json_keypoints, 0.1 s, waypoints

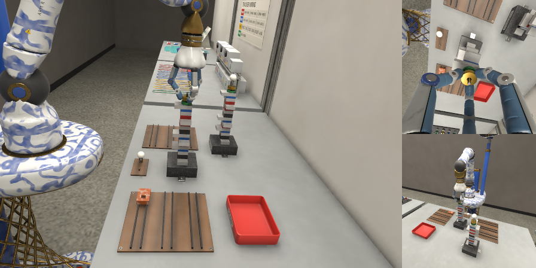R 487 66 264, 0 0 -100, 98 -21 0, 23, tips 0 -20 146, 17 10 146, -16 10 146. Base. Camera 441 -706 513, 12 89 -43, 99 -8 10
{"arm": {"points": [486.5, 66.3, 384.0, 465.6, 70.8, 264.0, 507.9, 61.5, 264.0], "thumb": [0.0, -19.7, 145.9], "index": [17.3, 10.2, 145.8], "middle": [-16.1, 10.4, 145.5]}, "base": [0.0, 0.0, 0.000]}

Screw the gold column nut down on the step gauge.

{"arm": {"points": [486.1, 65.9, 385.0, 480.9, 79.1, 264.9, 491.7, 52.5, 265.0], "thumb": [0.0, -5.2, 139.2], "index": [0.0, -0.8, 135.8], "middle": [-2.1, -0.6, 136.5]}, "base": [0.6, -0.1, 0.000]}
